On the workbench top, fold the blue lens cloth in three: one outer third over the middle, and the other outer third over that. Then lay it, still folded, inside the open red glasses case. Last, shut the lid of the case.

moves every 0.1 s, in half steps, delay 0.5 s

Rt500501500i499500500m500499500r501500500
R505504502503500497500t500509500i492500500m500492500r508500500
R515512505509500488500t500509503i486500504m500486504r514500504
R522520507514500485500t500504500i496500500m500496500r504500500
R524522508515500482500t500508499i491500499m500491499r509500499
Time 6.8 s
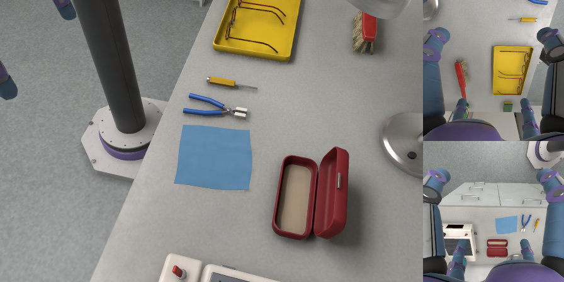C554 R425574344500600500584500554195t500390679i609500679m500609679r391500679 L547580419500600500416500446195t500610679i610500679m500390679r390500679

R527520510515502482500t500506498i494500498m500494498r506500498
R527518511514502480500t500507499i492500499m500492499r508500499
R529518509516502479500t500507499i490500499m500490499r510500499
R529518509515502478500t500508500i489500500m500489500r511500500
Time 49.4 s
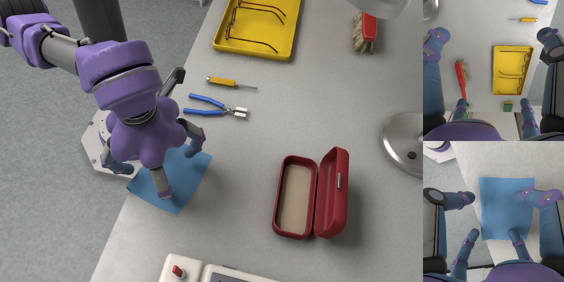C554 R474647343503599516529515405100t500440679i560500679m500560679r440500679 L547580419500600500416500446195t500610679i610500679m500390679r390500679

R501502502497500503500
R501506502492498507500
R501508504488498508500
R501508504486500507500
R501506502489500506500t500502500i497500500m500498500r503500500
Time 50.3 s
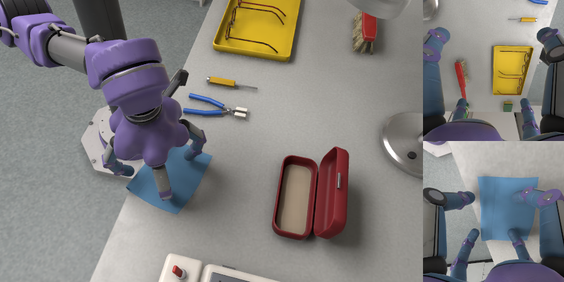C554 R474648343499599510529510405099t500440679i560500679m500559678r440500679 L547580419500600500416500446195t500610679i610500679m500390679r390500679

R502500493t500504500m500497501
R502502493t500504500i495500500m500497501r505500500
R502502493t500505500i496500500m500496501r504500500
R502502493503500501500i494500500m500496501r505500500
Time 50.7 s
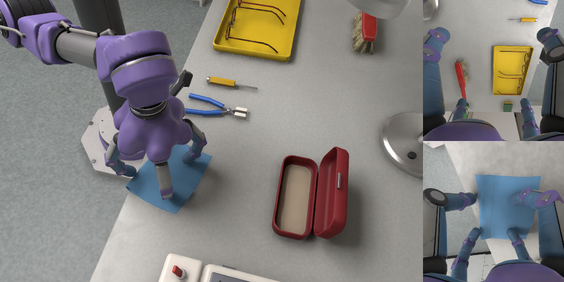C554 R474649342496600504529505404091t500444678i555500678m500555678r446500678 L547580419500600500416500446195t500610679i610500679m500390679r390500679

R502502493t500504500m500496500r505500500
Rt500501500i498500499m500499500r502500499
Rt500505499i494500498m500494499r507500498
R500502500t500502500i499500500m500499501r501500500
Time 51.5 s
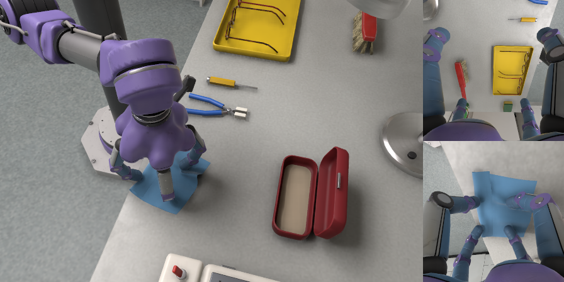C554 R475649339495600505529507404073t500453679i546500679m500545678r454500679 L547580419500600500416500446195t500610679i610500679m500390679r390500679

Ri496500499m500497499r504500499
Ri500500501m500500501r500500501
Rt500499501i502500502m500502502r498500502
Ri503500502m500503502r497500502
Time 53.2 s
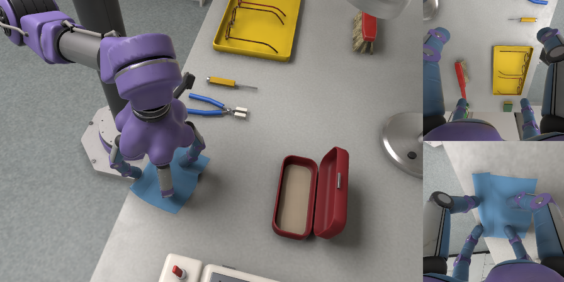C554 R474649341495600504529506404076t500451679i547500679m500546679r453500679 L547580419500600500416500446195t500610679i610500679m500390679r390500679

Ri503500500m499506500
Rm499503501
R500502500m500499501
R500500500i502499501m500497501
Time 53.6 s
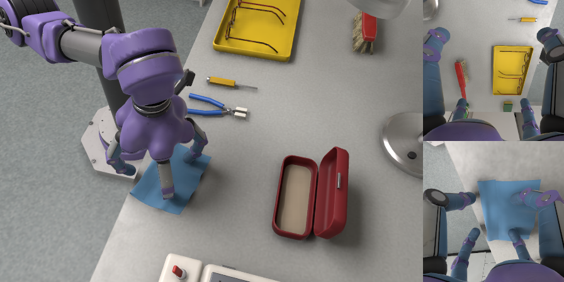C554 R474649343494600504529505404102t500441679i558500679m500563678r442500679 L547580419500600500416500446195t500610679i610500679m500390679r390500679

R500496500499498498500m500496501
R501492497499498496500i499500500m500495501
R502492495496494489500m500495500
R504494492491492482500
R504496492488490479500
R504496492488490479500
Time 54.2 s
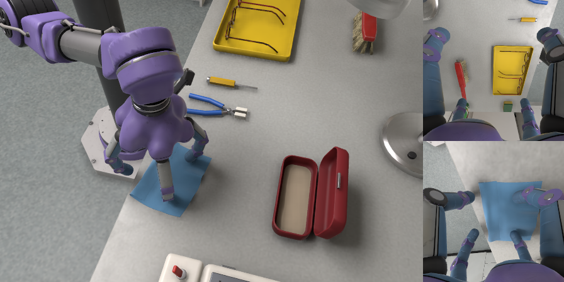C554 R474649343494600504529505404108t500440679i561500679m500568679r439500679 L547580419500600500416500446195t500610679i610500679m500390679r390500679

R508498493492492484500
R510498492496496489500
R513498493496500489500
R511496496495500487500
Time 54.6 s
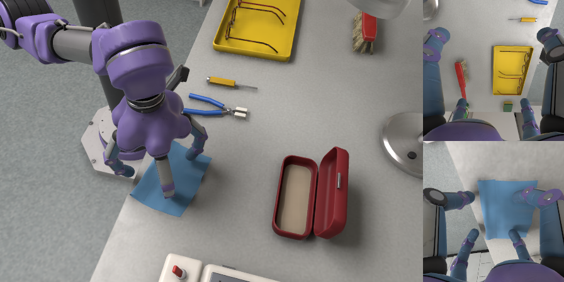C554 R474648342501600500533499405103t500440679i561500679m500562679r439500679 L547580419500600500416500446195t500610679i610500679m500390679r390500679

R511494496495500485500
R513494495494500483500
R513496493493500481500
R513496493491500480500
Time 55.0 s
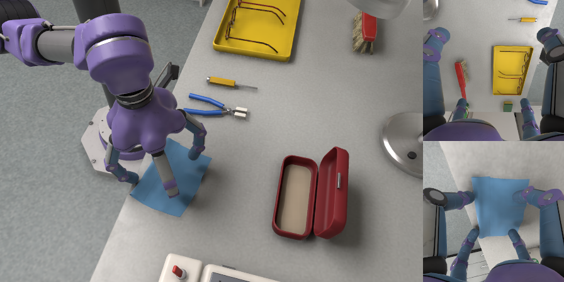C554 R476647340513599494537489408102t500440679i561500679m500561679r439500679 L547580419500600500416500446195t500610679i610500679m500390679r390500679

R511498496491500482500
R509496497494500483500
R506498498
hold
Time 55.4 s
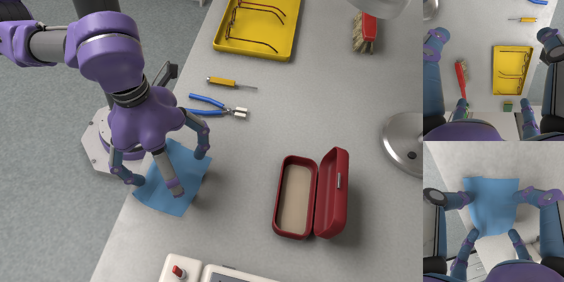C554 R479646339523597490535482408102t500440679i561500679m500561679r439500679 L547580419500600500416500446195t500610679i610500679m500390679r390500679

hold
hold
R496492501
R494482502t500503500i497500500m500496500r504500500
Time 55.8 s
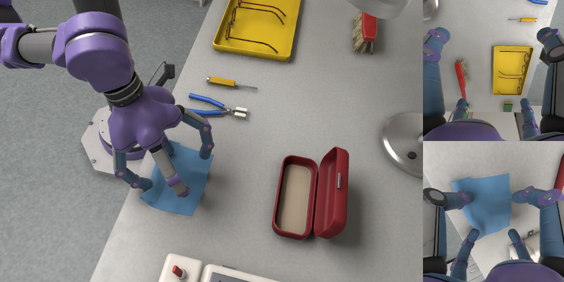C554 R482645338536592484532472410102t500440679i561500679m500561679r439500679 L547580419500600500416500446195t500610679i610500679m500390679r390500679

R502478499501498504500t500504499i495500499m500494499r506500499
R517482494503494508500t500508498i489500498m500489498r511500498
R535496490505490515500t500502500i497500500m500497500r503500500
R544508486506488523500t500499501i502500501m500502501r498500501
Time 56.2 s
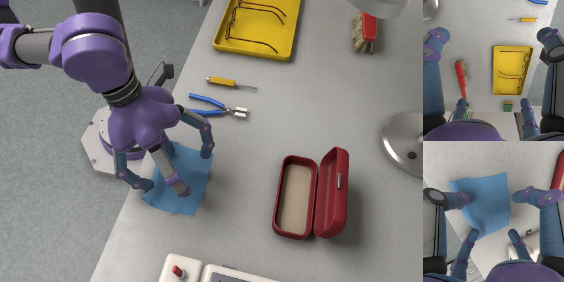C554 R482645338537592484532472410102t500440679i561500679m500561679r439500679 L547580419500600500416500446195t500610679i610500679m500390679r390500679

R547514488507486525500t500497501m500504501
R543514491506488523500r497500500
R531516493504492518500i501500500
R520518497501496510500
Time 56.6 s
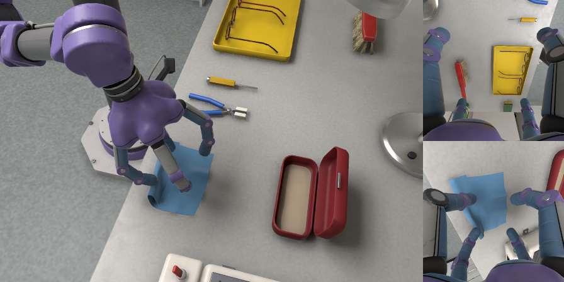C554 R484641337534593487536474410089t500445678i554500678m500554678r447500678 L547580419500600500416500446195t500610679i610500679m500390679r390500679

R509520497
R506520498
R504514499
hold
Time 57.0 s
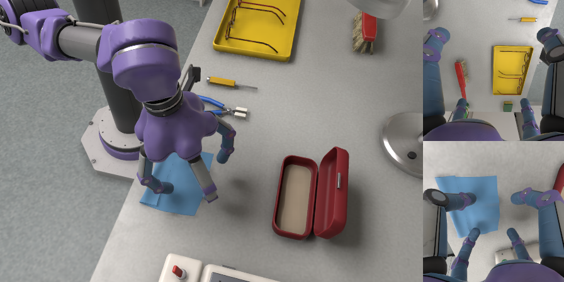C554 R492644335521598494546485413094t500443679i557500679m500557679r443500679 L547580419500600500416500446195t500610679i610500679m500390679r390500679

hold
hold
hold
R500504500
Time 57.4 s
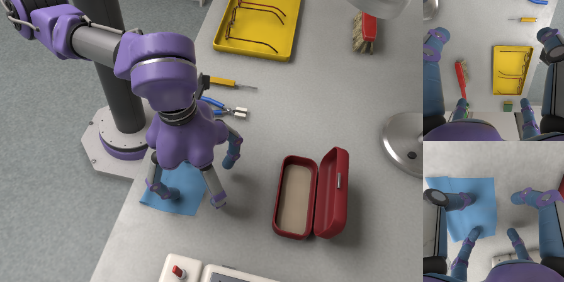C554 R495648334516599496549488413095t500443679i557500679m500557679r443500679 L547580419500600500416500446195t500610679i610500679m500390679r390500679

hold
R498504501
R485506505
R471506508500498500500
R461508510
R459510510t500498501r499499501
R458510513t500497501
R458512513500498500500t500496501r498499501
R460514512t500495501r497498501
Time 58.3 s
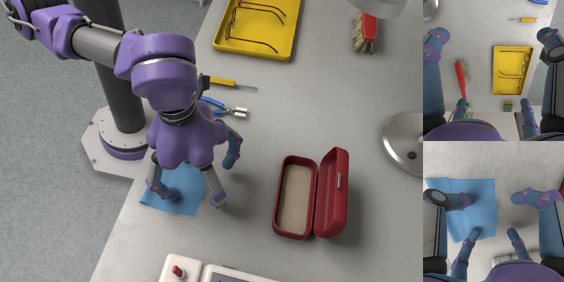C554 R495648334516599495549488413094t500443679i557500679m500557679r443500679 L547580419500600500416500446195t500610679i610500679m500390679r390500679

R464514511t500494501r496498501
R477514506t500493502r495498501
Rt500492502
Rr494497501
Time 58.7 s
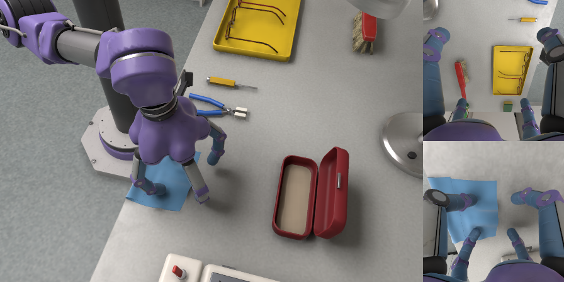C554 R486648337516599495549488414092t500446678i557500679m500557679r445501679 L547580419500600500416500446195t500610679i610500679m500390679r390500679

Rt500491502
R494514502r493497501
Rt500491502
Rt500491502
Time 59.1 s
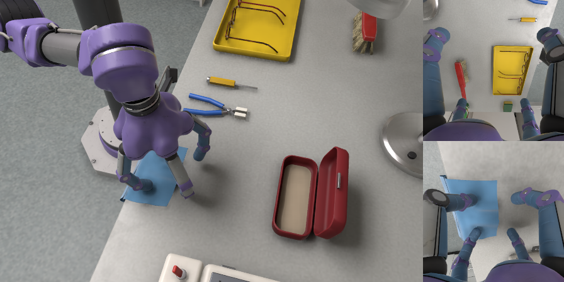C554 R480648339516599495550488414092t500446678i557500679m500557679r445501678 L547580419500600500416500446195t500610679i610500679m500390679r390500679

Rt500490502r494498502
Rr494498502
Rt500490502
R496514501
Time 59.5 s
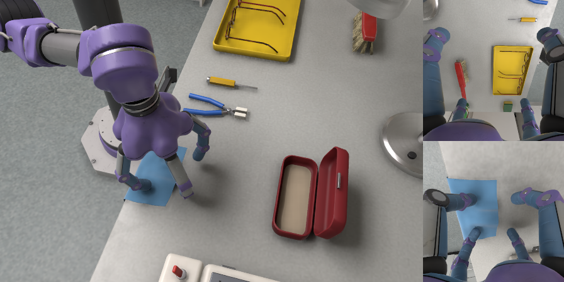C554 R480648339516599496550488414092t500445678i557500679m500557679r444500678 L547580419500600500416500446195t500610679i610500679m500390679r390500679

Rr493498501
Rr494499501
Rt500491501r494499501
hold
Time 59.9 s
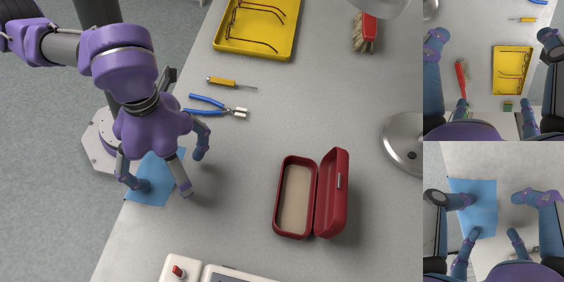C554 R480648339516599496550488414094t500444679i557500679m500557679r443500679 L547580419500600500416500446195t500610679i610500679m500390679r390500679

Rr494500501
hold
Rt500493501
Rt500494501
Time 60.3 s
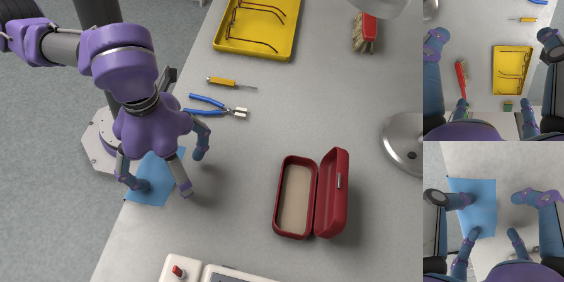C554 R480648339516599496550488414095t500443679i557500679m500557679r442499679 L547580419500600500416500446195t500610679i610500679m500390679r390500679

hold
hold
Rt500495502r495500501
hold
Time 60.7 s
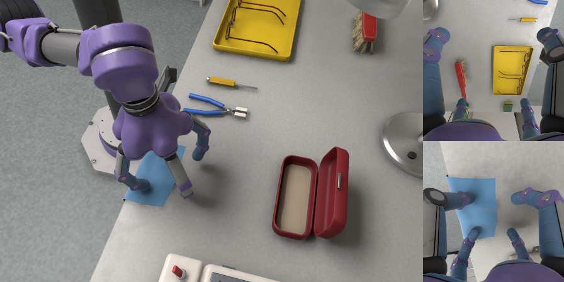C554 R480648339515599496550488414096t500441679i557500679m500557679r442499679 L547580419500600500416500446195t500610679i610500679m500390679r390500679

Rr495501501
Rt500495501
Rt500496501
hold
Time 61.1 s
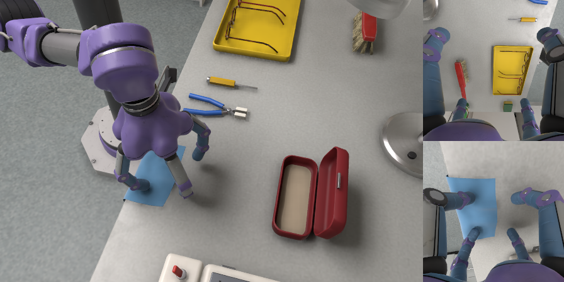C554 R480648339515599496550488414096t500441679i557500679m500557679r442499679 L547580419500600500416500446195t500610679i610500679m500390679r390500679

hold
Rr496501501
R504514499499498498500
R514512497t500497501r497501501
R522512496499498496500r497501501
R527510497499498496500r498501501
R527508497499498496500t500501500r499501500
R528506496t500502500
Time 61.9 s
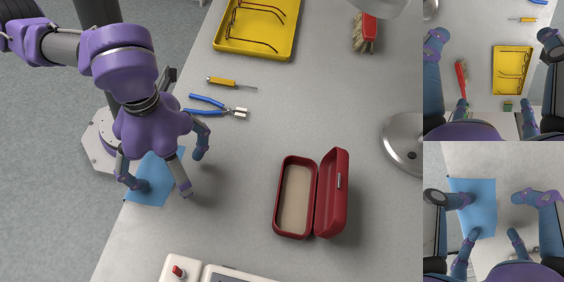C554 R480648339515599496550489414096t500441679i557500679m500557679r442500679 L547580419500600500416500446195t500610679i610500679m500390679r390500679

R527506497499498496500t500503500r501502500
R527506497499498496500
R527506497499498496500t500503499r502502500
R526506495499498496500
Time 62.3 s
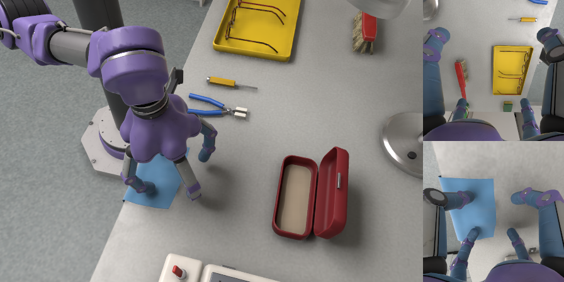C554 R484648338515599497552490415099t500439680i557500679m500557679r440499679 L547580419500600500416500446195t500610679i610500679m500390679r390500679

R518506498r502501500
R509504501499498498500t500501500r502501501
R503504501
hold
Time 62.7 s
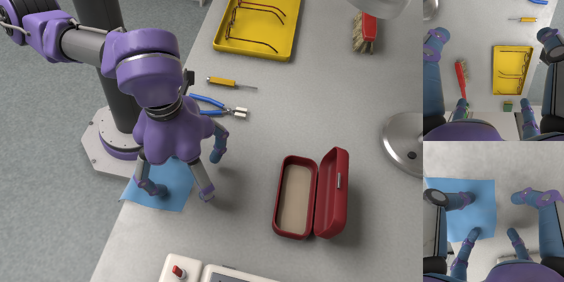C554 R489648337515599497553489416096t500441680i557500679m500557679r440500679 L547580419500600500416500446195t500610679i610500679m500390679r390500679

hold
Rt500499500r501500500
R500506500501502497500
R496506499501506497500
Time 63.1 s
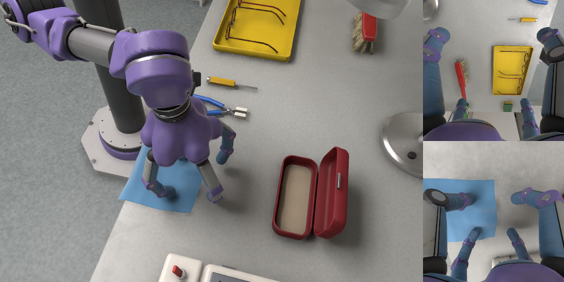C554 R492648337516599496554488417094t500443679i557500679m500557679r442501679 L547580419500600500416500446195t500610679i610500679m500390679r390500679

R494504500501508497500r501499500
R494502500500508500500
R496496499500506500500t500496500i502500500m500503500r497498500
R498486501t500495500r496499500
R492476501t500497500i502500500
R474480505499500496500
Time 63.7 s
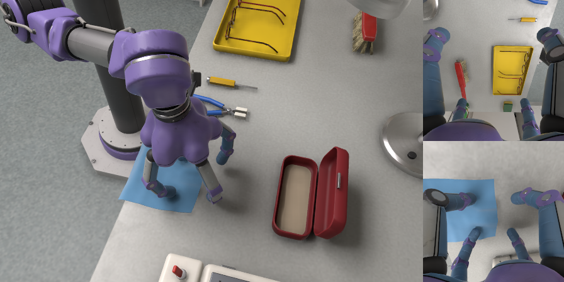C554 R492648336516599496553488416094t500444679i557500679m500557679r443502679 L547580419500600500416500446195t500610679i610500679m500390679r390500679

R455488512500500494500t500501500
R441496515500500494500
R438502516500498494500
R434506517500498494500
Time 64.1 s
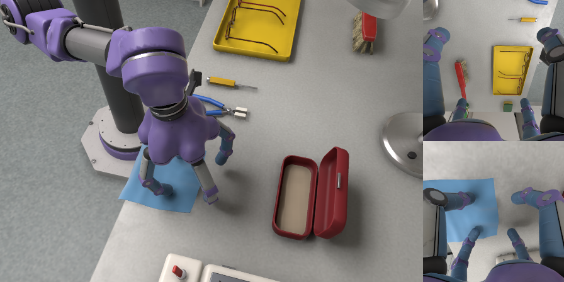C554 R491647336516599495549488414099t500440679i558500679m500559679r442500679 L547580419500600500416500446195t500610679i610500679m500390679r390500679

R434504517500498494500
R436504517502498493500
R440510515501500491500
R453520511498500482500
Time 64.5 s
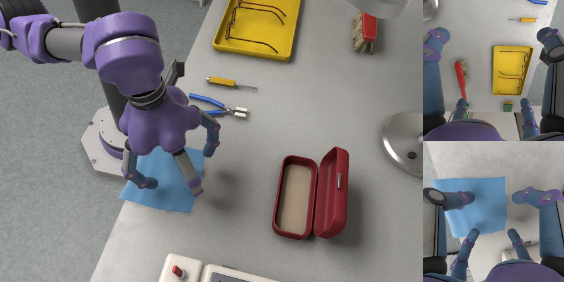C554 R483644338520598494548485414100t500440679i559500679m500560679r440500679 L547580419500600500416500446195t500610679i610500679m500390679r390500679

R467528508495498474500
R479530506496498470500
R486530503495500468500
R492526501495500468500
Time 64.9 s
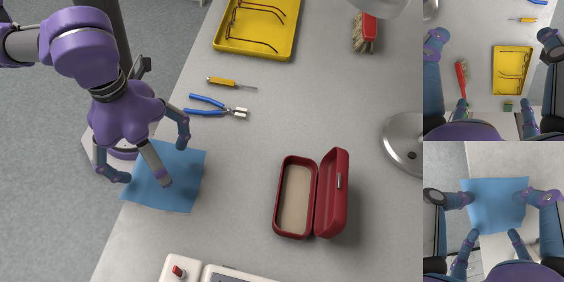C554 R470645342524597493549481415100t500440679i559500679m500560679r440500679 L547580419500600500416500446195t500610679i610500679m500390679r390500679

R494522500494498470500
R501516497494498477500
R511510496497500486500
R520504495499500492500
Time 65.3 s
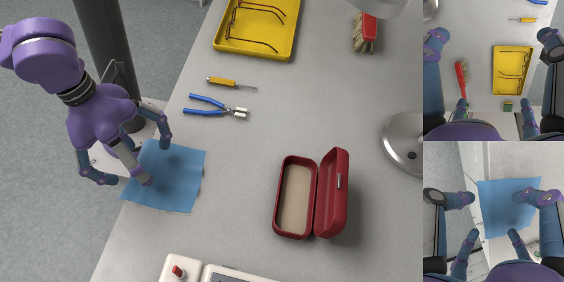C554 R463650344539591490545471416100t500440679i559500679m500560679r440500679 L547580419500600500416500446195t500610679i610500679m500390679r390500679

R521502494
R515500495
R508500497
hold
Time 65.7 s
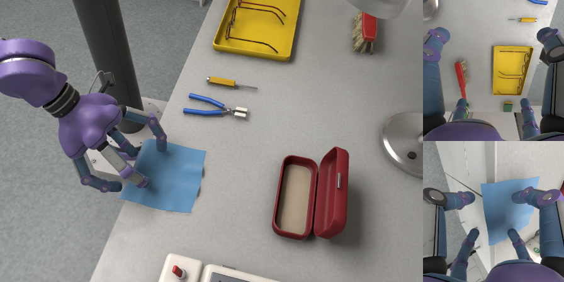C554 R462654344556582486539459417100t500440679i559500679m500560679r440500679 L547580419500600500416500446195t500610679i610500679m500390679r390500679

hold
R504502499500500506500
R506504498503500514500
R508504499504500518500
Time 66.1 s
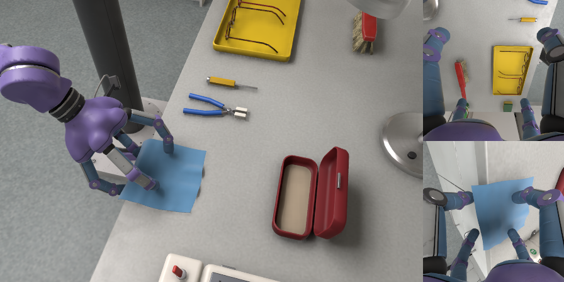C554 R466655343559580486537457418100t500440679i559500679m500560679r440500679 L547580419500600500416500446195t500610679i610500679m500390679r390500679

R504504501504500516500
R499502503501504510500
R493502505501508504500
R491504505501508502500m500499500
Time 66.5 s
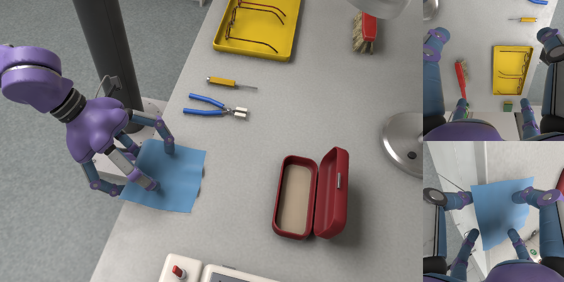C554 R466655343558580486538458418100t500440679i559500679m500560679r440500679 L547580419500600500416500446195t500610679i610500679m500390679r390500679

R489504506500508500500
R491502503499506496500m499498500
R492500503497504491500i499498500
R494498502495500487500
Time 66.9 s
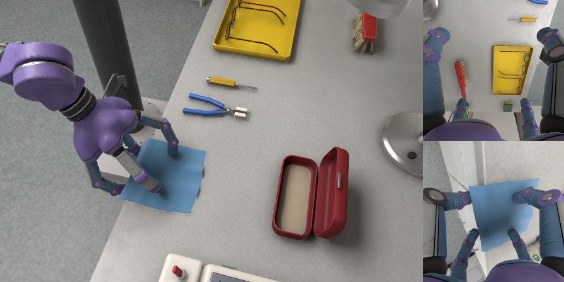C554 R467655343549586487541464416101t500440679i560501679m500561679r440500679 L547580419500600500416500446195t500610679i610500679m500390679r390500679

R496498501495500487500
R498498501i500501500
Ri500501500
hold
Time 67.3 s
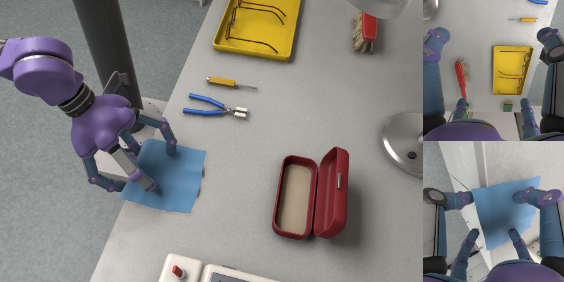C554 R465655344550585484536463414101t500440679i560501679m501561679r440500679 L547580419500600500416500446195t500610679i610500679m500390679r390500679

hold
R507498495502494506500
R514496493505488513500
R517498494505488515500
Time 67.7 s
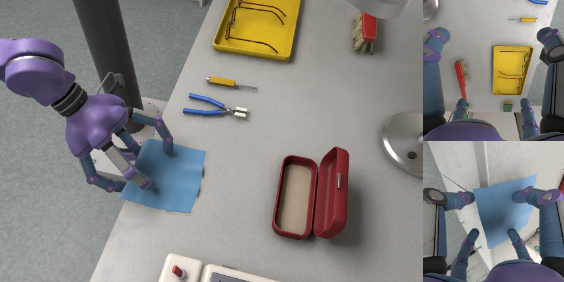C554 R465655344556581481532458415100t500440679i560499679m500559679r440500679 L547580419500600500416500446195t500610679i610500679m500390679r390500679

R513498495503490514500
R508504497
R504508499
R500508500
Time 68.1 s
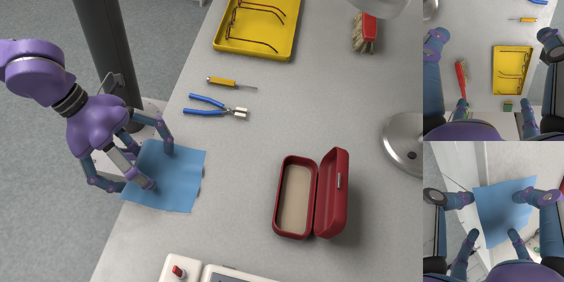C554 R465655344554582484536460416100t500440679i560500679m500559679r440500679 L547580419500600500416500446195t500610679i610500679m500390679r390500679

hold
R498504501501502502500
R497504503501504502500
R495504504501506502500i499499500m499500500
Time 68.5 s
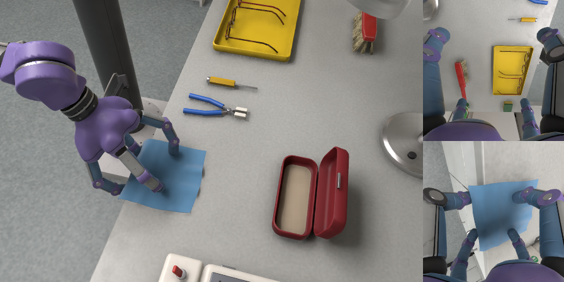C554 R468655343549587489544465417100t500440679i560500679m500560679r440500679 L547580419500600500416500446195t500610679i610500679m500390679r390500679

R492504503500508500500
R492504503500506500500i499498500
R493504505501506502500m499499500
R495504504i498498500m499498500
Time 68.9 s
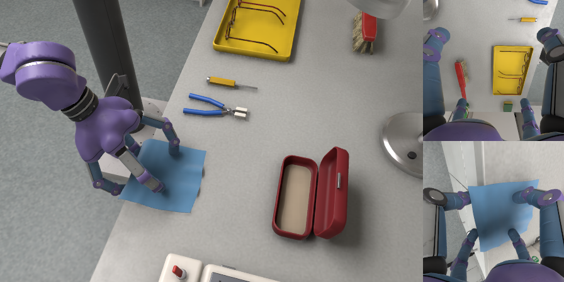C554 R467655343549587488543464417100t500440679i560501679m501560679r440500679 L547580419500600500416500446195t500610679i610500679m500390679r390500679

R496504501
Ri498497500m498497499
hold
Rm498497499
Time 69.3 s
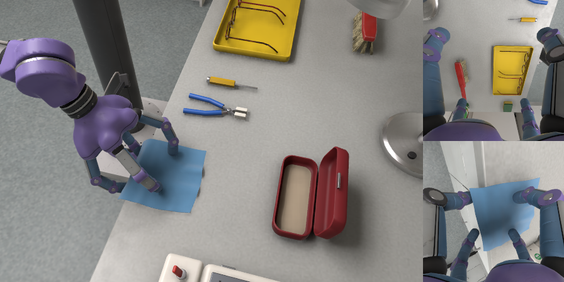C554 R466655344548586486539464415101t500440679i561501679m501561679r440500679 L547580419500600500416500446195t500610679i610500679m500390679r390500679

R496504501i497497500
R494504502501504502500i497497499m498497500
R493504505501506502500i496497499
R493506505500506500500i496497499
R492506503500506500500
hold
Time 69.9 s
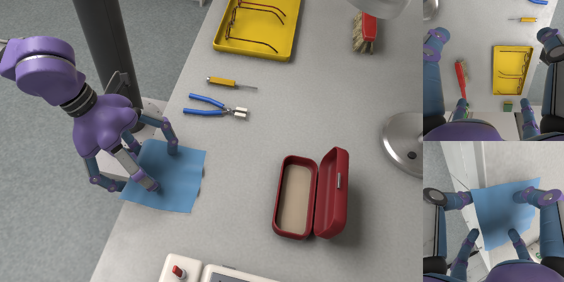C554 R466655344548586486538464415101t500440679i561501679m500560678r440500679 L547580419500600500416500446195t500610679i610500679m500390679r390500679

Ri497498500
hold
hold
R498502501504500511500
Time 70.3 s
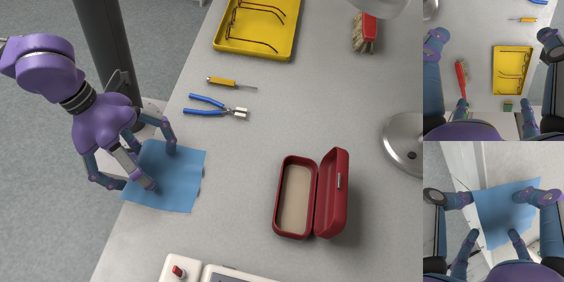C554 R465655345548586484535464413100t500440679i560500678m500560679r440500679 L547580419500600500416500446195t500610679i610500679m500390679r390500679

R497498499507500519500
R499496498509500526500
R498494501509500531500
R499494503509502531500m497497500
R499496503509506526500i497499500
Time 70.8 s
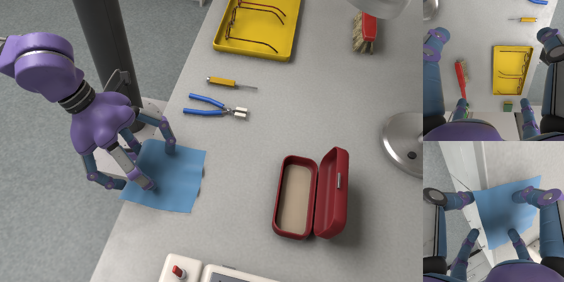C554 R465655345548586483534464413100t500440679i560499679m500560679r440500679 L547580419500600500416500446195t500610679i610500679m500390679r390500679

R497498503508508523500
R496500501507508519500
R496502501
hold
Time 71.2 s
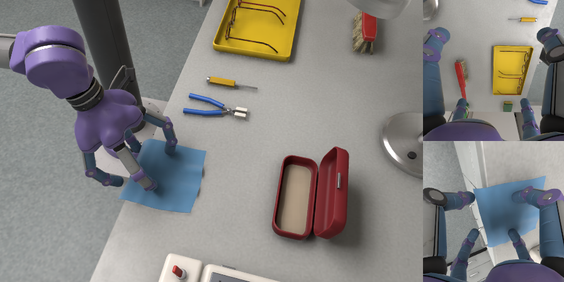C554 R464654345534593489539475412100t500440679i560500679m500560679r440500679 L547580419500600500416500446195t500610679i610500679m500390679r390500679

R498506501i499500500
hold
Ri500500501
R496506501501504504500
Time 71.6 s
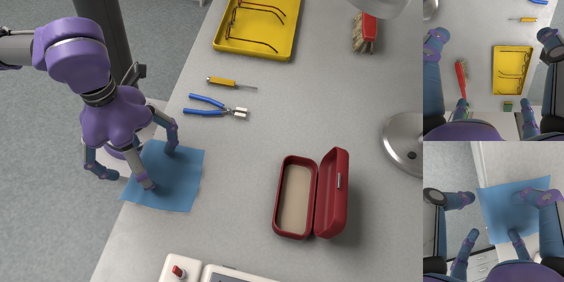C554 R464652346520598493538485409100t500440679i558499679m500560679r440500679 L547580419500600500416500446195t500610679i610500679m500390679r390500679

R497506503501508502500i501501501
R497504503501510502500i501501500
R496502501i502501500
R497498499499500496500i502501500m500499501
